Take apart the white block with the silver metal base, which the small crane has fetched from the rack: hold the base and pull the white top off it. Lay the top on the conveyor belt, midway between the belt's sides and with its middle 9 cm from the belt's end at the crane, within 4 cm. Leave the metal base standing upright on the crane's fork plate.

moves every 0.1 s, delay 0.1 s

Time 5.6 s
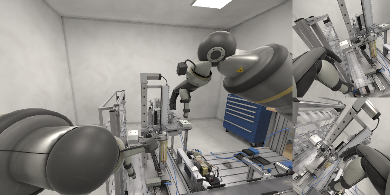C512 R527533335496600501475498597066t513500605i520579606m505578605r492534556l482533550e598531296 L488563316531590530537518409040t513497605i513425605m505463563r492466556l482468550e407536288 E491512

R486506507500498501500 L512509512505493489500e510511509
R487506506500498501500 L511508512505493489500
R487506506 L510507511506493489500
R487505505500498501500 L509507511506492488500
R488506505 L509508510505492488500
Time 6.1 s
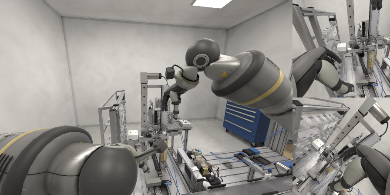C512 R520535338495600501472498596066t513500605i520579606m505578605r492534556l482533550e594532300 L495566322544579544552518417040t513497605i513425605m505463563r492466556l482468550e412543291 E491512

R488506507500499501500 L508509511505492488500
R488507507500499501500 L507508511506492488500
R488507506500498501500 L505507511506492488500e507523502
R488507507 L504507511506492488500
R488508508500499501500 L503507511505492488500
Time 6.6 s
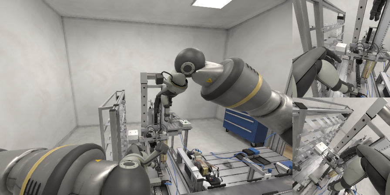C512 R513539342493600501469497595066t513500605i520579606m505578605r492534556l482533550e589534303 L499570328552562559568512427040t513497605i513425605m505463563r492466556l482468550e417555293 E491512

R487509507 L502506511505491489500
R488508506500498500500 L502505512506491490500
R489507505 L501505511506491491500e510518501
R489508506501499501500 L499505510506490492500e510525499
R488510507500499501500 L498505510506489493500e512528498
